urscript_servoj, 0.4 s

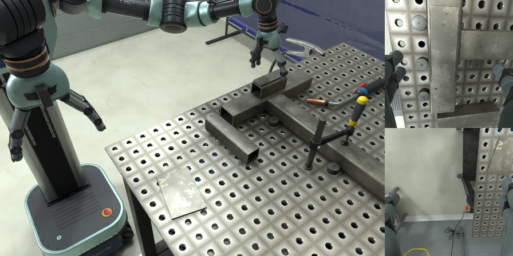R joints 109 -23 2 8 -110 -65, 622 19 349, 0 0 -100, 0 100 0, 126, tips 0 -75 146, 12 74 147, -12 74 147. L joints 41 61 58 43 -102 149, 477 718 154, 12 12 -98, 99 -2 12, 116, tips 0 68 146, 12 -66 147, -12 -66 147. Torso joints 715. Camera 1102 -11 763, -60 40 -69, 56 83 -1
servoj([1.9015, -0.4099, 0.0387, 0.1383, -1.9112, -1.1334]) # right
rq_move(0) # right
set_thumb([0.000, -0.075, 0.146]) # right
set_index([0.012, 0.074, 0.147]) # right
set_middle([-0.012, 0.074, 0.147]) # right
servoj([0.7215, 1.0713, 1.0194, 0.7448, -1.7820, 2.6002]) # left
rq_move(20) # left
set_thumb([0.000, 0.068, 0.146]) # left
set_index([0.012, -0.066, 0.147]) # left
set_middle([-0.012, -0.066, 0.147]) # left
set_torso([0.715])

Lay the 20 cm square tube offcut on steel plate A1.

servoj([1.9026, -0.4100, 0.0369, 0.1386, -1.9103, -1.1334]) # right
servoj([0.7032, 1.0669, 1.0707, 0.7468, -1.7949, 2.5700]) # left
rq_move(76) # left
set_thumb([0.000, 0.056, 0.146]) # left
set_index([0.012, -0.048, 0.147]) # left
set_middle([-0.012, -0.048, 0.147]) # left
